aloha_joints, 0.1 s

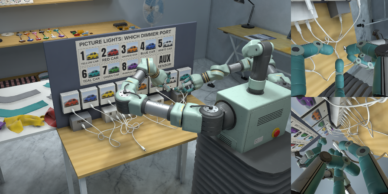R joints 95 43 -102 119 -136 24 99, 534 -1 184, 44 80 -42, -87 26 -42, 20, tips 0 29 102, 7 3 147, -16 6 151. L joints 89 39 -77 96 -95 70 -38, 566 56 207, 20 -67 -71, 20 -68 70, 28, tips 0 22 132, 19 -11 132, -18 -11 132. Torso joints 287. Base. Camera -650 927 924, 76 -46 -47, -51 -86 0
[1.561, 0.688, -1.341, 1.683, -1.664, 1.229, -0.666, 0.19, 0.000, 0.022, 0.132, 0.019, -0.011, 0.132, -0.018, -0.011, 0.132, 1.651, 0.757, -1.772, 2.070, -2.374, 0.413, 1.735, 0.14, 0.000, 0.029, 0.102, 0.007, 0.003, 0.147, -0.016, 0.006, 0.151, 0.287, 0.000, 0.000, 0.000]

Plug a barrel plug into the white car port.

[1.574, 0.696, -1.346, 1.701, -1.674, 1.240, -0.639, 0.20, 0.000, 0.022, 0.132, 0.019, -0.011, 0.132, -0.019, -0.011, 0.133, 1.652, 0.757, -1.772, 2.070, -2.374, 0.414, 1.735, 0.03, 0.000, 0.029, 0.102, -0.002, 0.002, 0.144, -0.008, 0.005, 0.148, 0.287, 0.000, 0.000, 0.000]
